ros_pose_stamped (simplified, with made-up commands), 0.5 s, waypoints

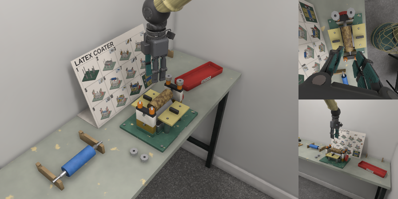R 706 -351 261, 0 0 -100, -74 67 0, 39. Base. Camera 432 396 792, 29 -72 -63, -93 -37 0
pose: {position: {x: 0.7064, y: -0.3510, z: 0.2612}, orientation: {x: -0.406, y: 0.914, z: 0.001, w: 0.002}}
gripper: {position: 0.0386}
base: {forward: 0.0000, left: 0.0000, turn_left: 0.000}

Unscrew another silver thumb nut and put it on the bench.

pose: {position: {x: 0.6964, y: -0.4660, z: 0.2583}, orientation: {x: 0.005, y: 1.000, z: -0.004, w: -0.001}}
